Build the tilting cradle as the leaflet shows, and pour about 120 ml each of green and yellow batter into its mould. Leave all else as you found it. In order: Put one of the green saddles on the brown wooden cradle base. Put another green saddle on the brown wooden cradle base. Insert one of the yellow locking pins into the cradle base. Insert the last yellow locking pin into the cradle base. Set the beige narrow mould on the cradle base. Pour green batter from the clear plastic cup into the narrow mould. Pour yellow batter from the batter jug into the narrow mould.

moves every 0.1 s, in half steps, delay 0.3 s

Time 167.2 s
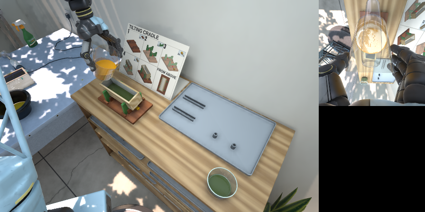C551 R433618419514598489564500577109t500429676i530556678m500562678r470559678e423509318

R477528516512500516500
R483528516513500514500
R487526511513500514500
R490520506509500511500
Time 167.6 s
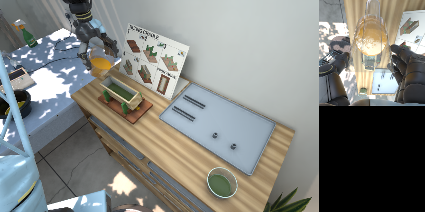C551 R426623425503600497564500577109t500429676i530556678m500562678r470559678e424509320

R497512503506500508500
R499504502505500505500
R500498500
hold
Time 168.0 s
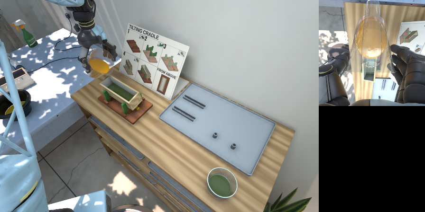C551 R423629427495600504564500577109t500429676i530556678m500562678r470559678e426509320

hold
hold
hold
hold
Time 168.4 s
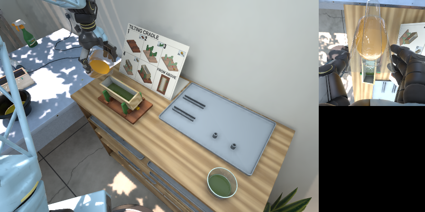C551 R423629427494600506564499577109t500429676i530556678m500562678r470559678e427509320

hold
hold
hold
hold
